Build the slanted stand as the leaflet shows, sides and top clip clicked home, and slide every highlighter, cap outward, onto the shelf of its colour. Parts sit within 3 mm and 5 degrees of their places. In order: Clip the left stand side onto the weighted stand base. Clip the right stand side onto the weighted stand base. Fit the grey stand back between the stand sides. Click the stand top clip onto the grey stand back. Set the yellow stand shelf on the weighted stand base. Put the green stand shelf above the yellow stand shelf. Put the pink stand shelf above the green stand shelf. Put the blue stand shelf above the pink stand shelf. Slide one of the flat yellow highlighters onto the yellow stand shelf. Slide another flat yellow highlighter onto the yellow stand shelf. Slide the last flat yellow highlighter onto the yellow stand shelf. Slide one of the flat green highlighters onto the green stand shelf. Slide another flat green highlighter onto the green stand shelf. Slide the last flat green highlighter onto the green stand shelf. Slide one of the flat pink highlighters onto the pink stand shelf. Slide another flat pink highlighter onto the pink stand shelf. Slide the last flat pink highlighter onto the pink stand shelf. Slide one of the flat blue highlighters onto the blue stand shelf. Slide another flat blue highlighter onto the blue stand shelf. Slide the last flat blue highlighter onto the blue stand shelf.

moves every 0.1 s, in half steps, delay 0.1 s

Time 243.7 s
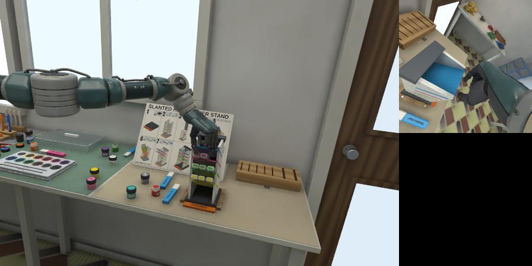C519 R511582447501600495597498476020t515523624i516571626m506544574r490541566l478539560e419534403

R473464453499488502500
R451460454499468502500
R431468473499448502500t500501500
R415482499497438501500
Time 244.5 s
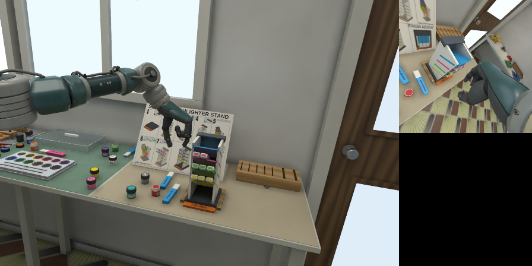C519 R487575443502600493594500534018t515524624i515570626m506544574r490541566l478539560e408534374

R406518554498436504500e488538484
R406520559498434504500e491522490
R406520559498434504500e497506497
R406522559498436504500e504506506
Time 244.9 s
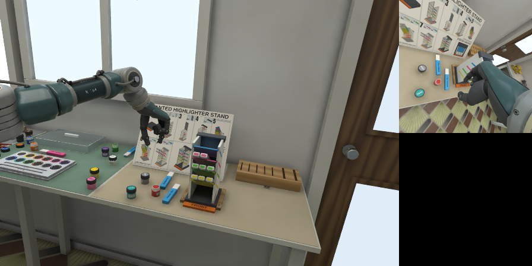C519 R465580455504600492563504577018t515524624i515570626m506544574r490541566l478539560e404539369

R405522560498436505500e511506516
R404522562498434505500
R406522563498434505500
R407522561498436504500
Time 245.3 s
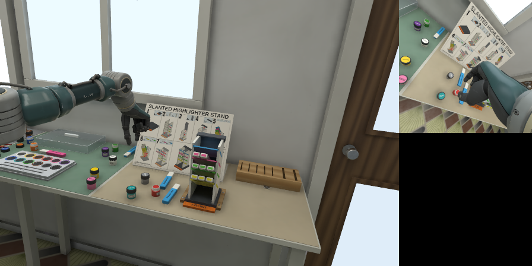C519 R444585468504600492520507598018t515524624i515570626m506544574r490541566l478539560e407540373

R407522561498436504500
R407522561498436505500
R408520559498436505500
R408520559498436504500
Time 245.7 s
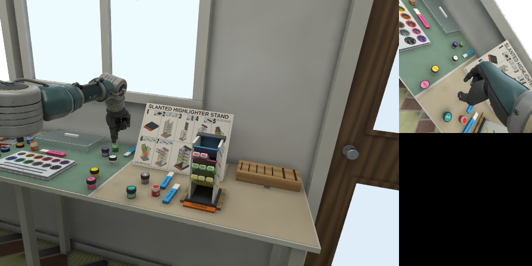C519 R425590480505600492472509596018t515524624i515570626m506544574r490541566l478539560e413538384

R406520559498438504500
R407520557496438505500
R407518557497436503500
R408516558498436504500
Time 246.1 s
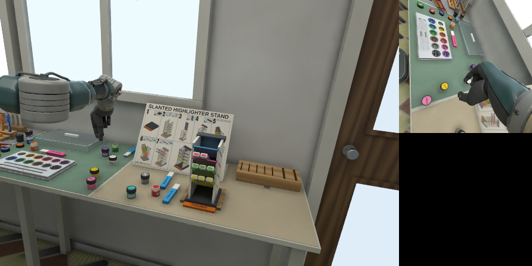C519 R405594493505600492431510572018t515524624i515570626m506544574r490541566l478539560e419535403

R407518555497436503500
R408518553497436503500
R406516552497438503500
R408516553498438504500
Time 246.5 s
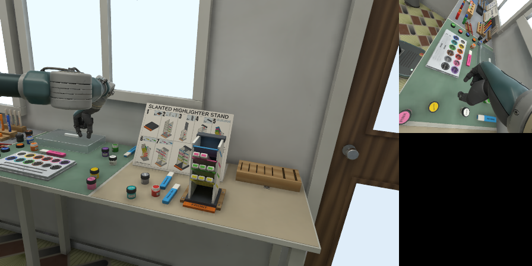C519 R385598505507599492405509531018t515524624i515570626m506544574r490541566l478539560e420535429

R409518551498436504500
R407518551497436503500
R408516549497436501500e451482629
R410518550499438502500e439480626
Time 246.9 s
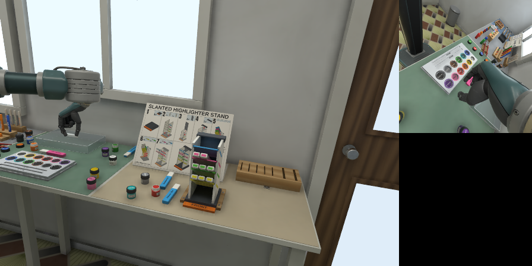C519 R368602515507599493401507489018t515524624i515570626m506544574r490541566l478539560e415537449

R413518549499438502500e428498617
R412522546497436503500
R412522544498436504500
R413526542499436502500
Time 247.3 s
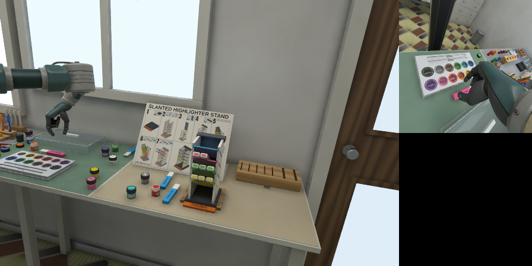C519 R347607527508600495420503440018t515524624i515570626m506544574r490541566l478539560e394537481

R416530541499436502500e391526583
R422540537499438502500e384526573
R431548533499442502500e387532557
R452550520499454502500e408532540
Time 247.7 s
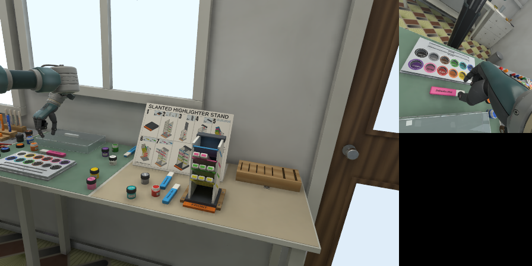C519 R330615536508600497456501410018t515524624i515570626m506544574r490541566l478539560e370543496

R474544510499468502500
R489524504502484501500
R496510500502494501500
R498502499
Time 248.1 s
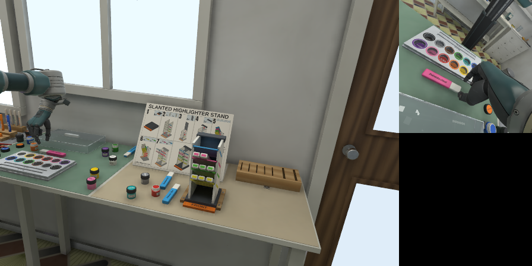C519 R325623539507600498475500403018t515524624i515570626m506544574r490541566l478539560e362547499

hold
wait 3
R499498497
R499500497
R499500497
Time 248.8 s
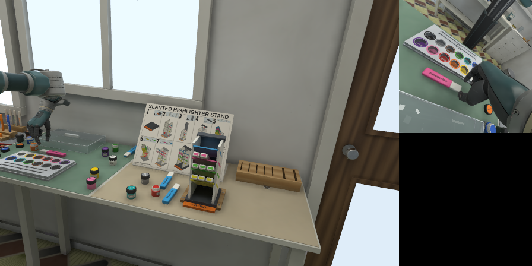C519 R325623539506600498475500403018t515524624i515570626m506544574r490541566l478539560e362547499

hold
hold
R496518494501498498500
R493538492501496498500
R493540492
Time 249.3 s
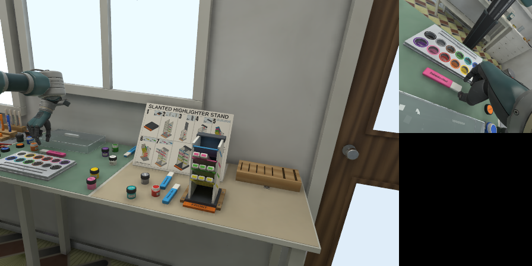C519 R325626538507600499476500403018t515524624i515570626m506544574r490541566l478539560e361550499

R495532496
R499528497
R499526497
R498516499
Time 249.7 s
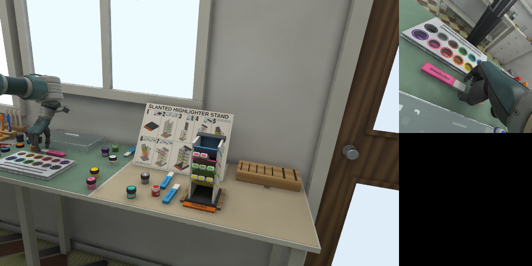C519 R324633537507600499477500403018t515524624i515570626m506544574r490541566l478539560e359554499

hold
hold
Rt500503500i500496500
Rt500505500i501494500
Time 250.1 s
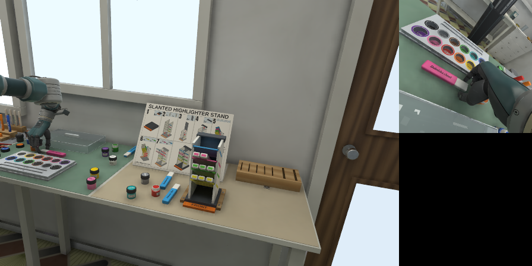C519 R324634538507600499477500403018t515524624i515570626m506544574r490541566l478539560e359554499

Ri501494500
Rt500505500i501494500
Rt500502499i500496499
Rt500508498i500491497m500500499r500500498l501501499
Rt501514496i502486495m500500497r500500497l501500497
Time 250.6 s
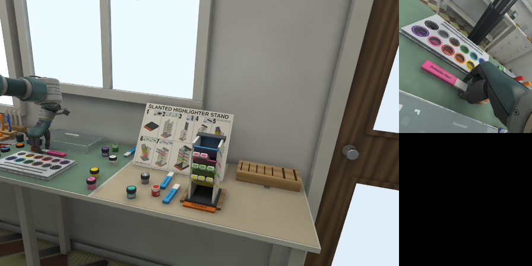C519 R324634538507600499477500403012t515528625i516565626m506544574r490541566l478539560e359554499

Rt501516495i502485495
Rt501517495m500500497r500500497l501500497
Rm500500497r500500497l501501497
Rm500500497
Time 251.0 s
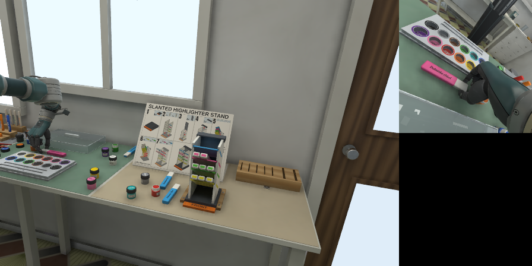C519 R324634538507600499477500403010t515529624i515563625m506544571r490541563l479539556e359554499

Rm500500497r500500497l500500498
Rm500500497l500500498
R497498497t502519494i503483494m500500497r500501497l500500498
R497488497t502521493i503480493m500500497l500501498
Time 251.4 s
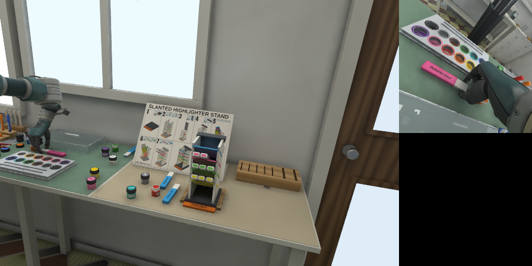C519 R324634537507600499477500403010t515529624i515563625m507544566r490541559l479540553e359554499

R498476499m500500497r500501498
R498454499t502521493r500501498l500501499e509470504
R500434496498502499500m500501498l500501499e516458503
R524426485497516497500e545454492
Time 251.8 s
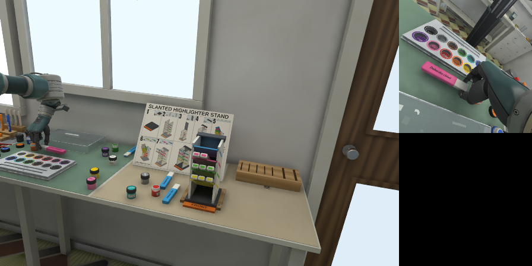C519 R324627538507600499477500403010t515529624i515563625m507544564r490542557l479541552e361551499

R554432472494532493500r499501499
R583444461491548490500
R600456453490558487500
R608466450489564484500e602478434
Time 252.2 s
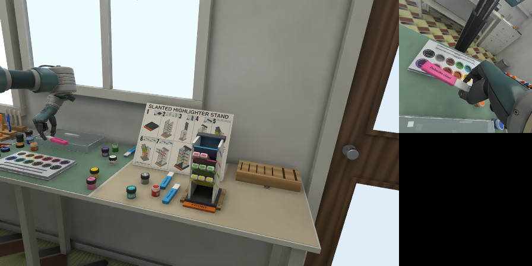C519 R341613530513599490447499415010t515529624i515563625m507545563r490543556l478541551e382541490

R605470451490564483500e589472433
R605476453491562481500e582478425
R605478453491562481500e574478423
R606482453493564482500
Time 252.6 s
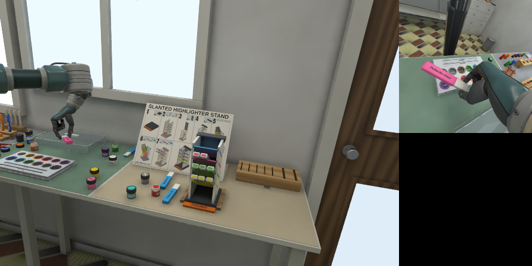C519 R362608520518596478417503444010t515529624i515563625m507545563r490543556l478541551e397537478

R606482455494564480500
R606482453495562478500
R606480453495562478500e544482412
R606480453497562477500e537480412
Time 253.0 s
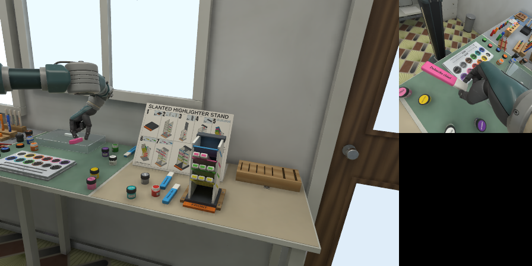C519 R386604510519592465402516488010t515529624i515563625m507545563r490543556l478541551e410533459

R605480453497562477500e531488415
R603480450499562478500e526490413
R603480445499562478500
R600478442499560478500
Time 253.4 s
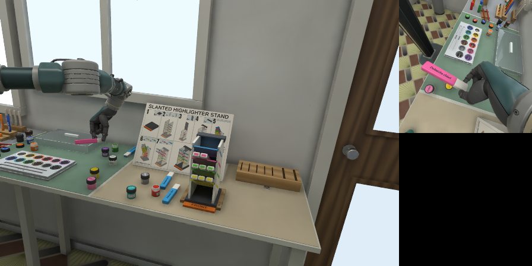C519 R412599498515588455414534538010t515529624i515563625m507545563r490543556l478541551e419530435

R599476439498562479500
R598476437498562479500
R596478433498562479500
R592478432498562479500
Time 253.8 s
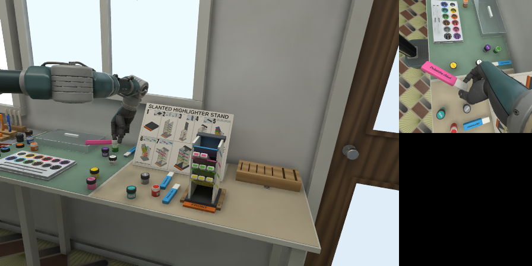C519 R434595485505586449446545571010t515529624i515563625m507545563r490543556l478541551e420532417

R590478426498562479500
R587478423500562480500
R583480421500562480500
R580480420499564482500
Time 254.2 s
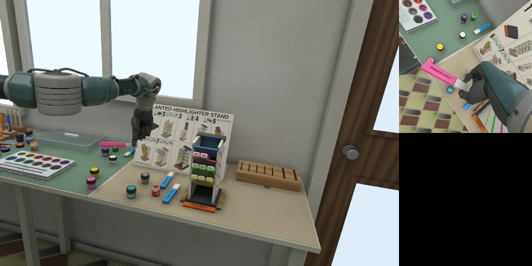C519 R451591471495586449486550586010t515529624i515563625m507545563r490543556l478541551e419534405

R579480417499564482500e487520455
R575482415501562483500e485524456
R570484413501562483500e487524461
R565486413501564483500
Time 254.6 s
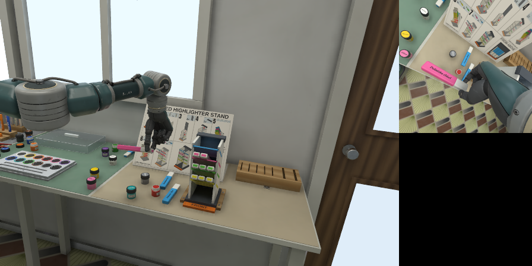C519 R470586451482588457539547579010t515529624i515563625m507545563r490543556l478541551e415540392

R564488415501564483500
R562488416502562481500
R561488418502562481500
R560488420502562481500
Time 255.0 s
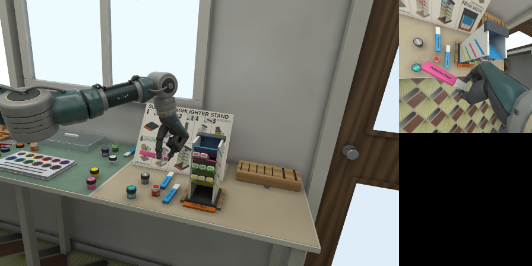C519 R484584433476592469577537552010t515529624i515563625m507545563r490543556l478541551e413543385

R558490425503562479500e493512490
R557490431506562476500e498510495
R558488438507560475500
R560486450508558473500
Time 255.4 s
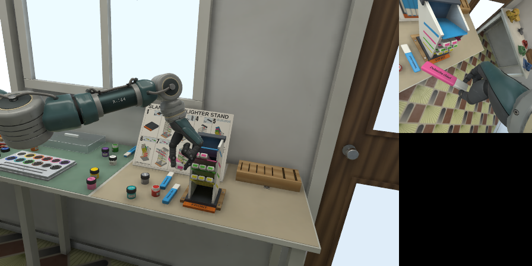C519 R498582418481597485597521512010t515529624i515563625m507545563r490543556l478541551e411545382

R559486465509554469500
R553486484509544471500
R540488498508530477500
R520492505504516486500
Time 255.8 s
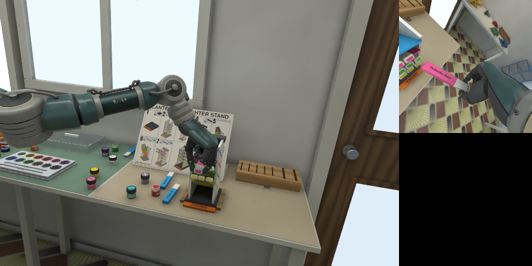C519 R510579414497600496598502480010t515529624i515563625m507545563r490543556l478541551e412543384

R505496502501506494500
hold
hold
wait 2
R497498503
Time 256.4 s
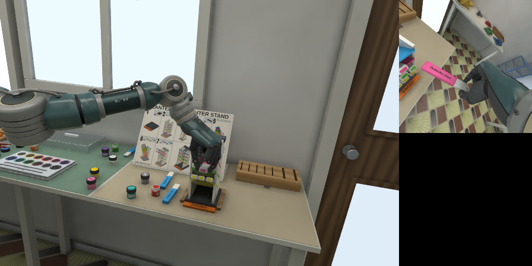C519 R511579414499600496597500477010t515529624i515563625m507545563r490543556l478541551e412543384

hold
R495498502
hold
hold
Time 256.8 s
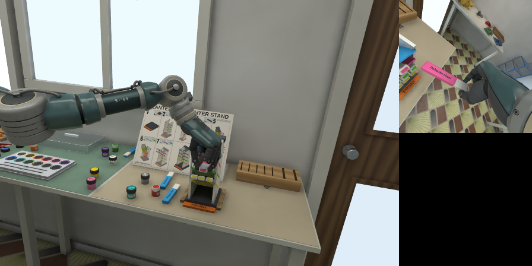C519 R511579414499600496597500478010t515529624i515563625m507545563r490543556l478541551e412543384

hold
R499498513
R502498525501500503500
R504500530
R503500528500500500500
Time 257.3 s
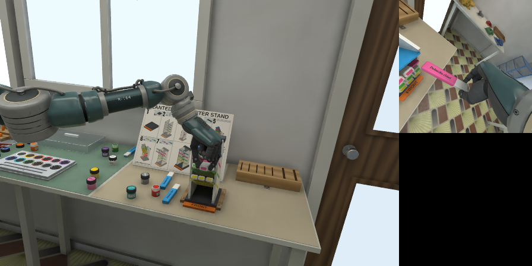C519 R512579418498600497597501477010t515529624i515563625m507545563r490543556l478541551e413542386

R496500518
R491500511
R491500509
R495500511
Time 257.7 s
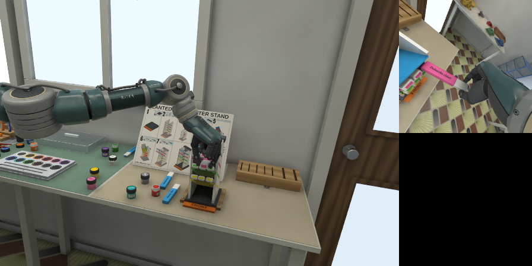C519 R512580422499600497597501477010t515529624i515563625m507545563r490543556l478541551e414541388

R500500515
R499500517
hold
R497498503
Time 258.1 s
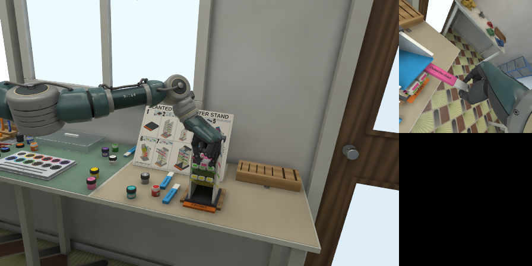C519 R512580425499600496597501477010t515529624i515563625m507545563r490543556l478541551e415540390

hold
hold
R500478511
R505460522
R508462536
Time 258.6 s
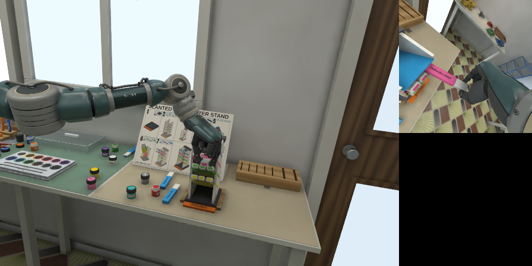C519 R513577426499600497597501478010t515529624i515563625m507545563r490543556l478541551e416539393

R510476546
R510494551
R509508548
R507520543
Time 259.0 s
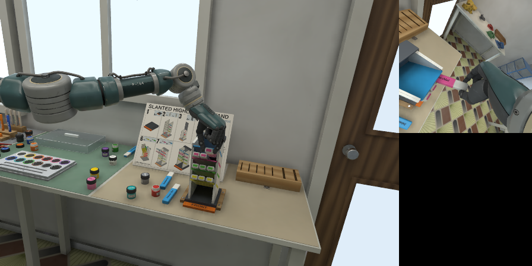C519 R515574435498600496597501478010t515529624i515563625m507545563r490543556l478541551e418535400

R506528536
R504528530
R504524526t502516495i502484495
R500514515t501505499i501495499
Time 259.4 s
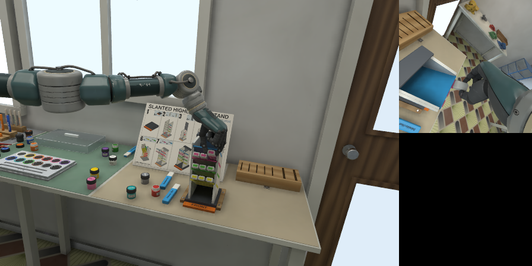C519 R518581444498600496597501478010t514529624i515563625m507545563r490543556l478541551e420532411

Rt500499500i500501500
Rt500499500i500501500
Rt500498500i500502500
Rt500498500i500502500
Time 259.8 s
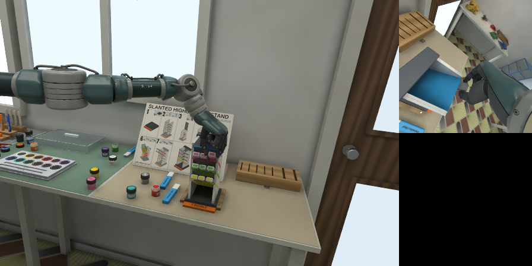C519 R518582445498600497597501478013t514527624i515566626m507545563r490543556l478541551e420532412

Rt500495500i500505500m500500502r500499501l500499501
Rt501496500m500499505r500499504l501498503
Rm500498507l501498505
Rm500498508r500499507l500499503
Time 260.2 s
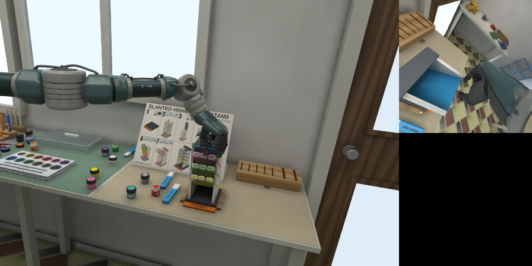C519 R518582445498600497597501478019t514523624i515570626m507544566r490541558l478540553e420532412

Rm500500506l500500502
Rm500500502r500499505l500500502
Rm499500502r500500502
Rm499500502r500500502
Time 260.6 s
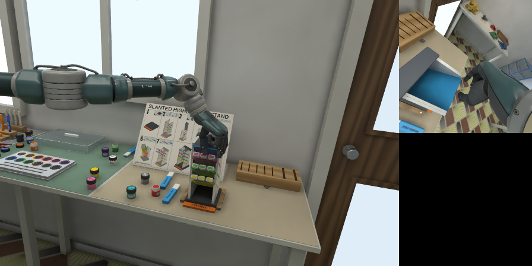C519 R518582445498600497597501478020t515523624i515571626m507543572r490541564l478539556e420532412

Rl501500502
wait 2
R493496497l500500501
R492496494l500500501
hold
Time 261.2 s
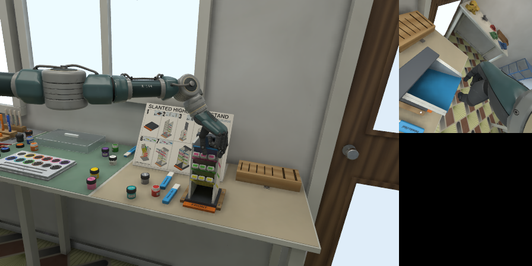C519 R518582445498600497597501478020t515523624i515571626m506543574r490541566l479539559e420532411

hold
R494498499
hold
R489490486t500498500i500501499
R482474461
